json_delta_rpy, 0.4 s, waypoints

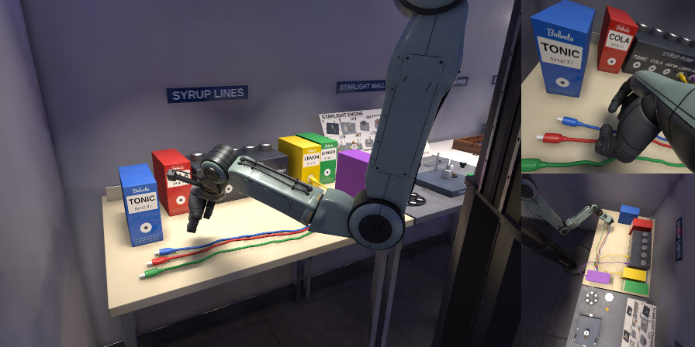R 577 -122 934, 28 12 -95, 37 -93 -1, 14, tips 22 33 129, 23 80 130, 8 53 89, -13 48 79. Base. Camera 193 595 1364, 24 -91 -33, -97 -25 -1

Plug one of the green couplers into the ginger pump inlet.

{"arm": {"position": {"x": 28.5, "y": 89.9, "z": -30.0}, "rotation": {"roll": -0.9, "pitch": 0.3, "yaw": 17.1}, "thumb": {"thumb_x": 0.0, "thumb_y": -0.4, "thumb_z": -0.3}, "index": {"index_x": -0.4, "index_y": 0.0, "index_z": -0.3}, "middle": {"middle_x": 0.0, "middle_y": 0.1, "middle_z": 0.2}, "ring": {"ring_x": 0.0, "ring_y": 0.1, "ring_z": -0.1}}}
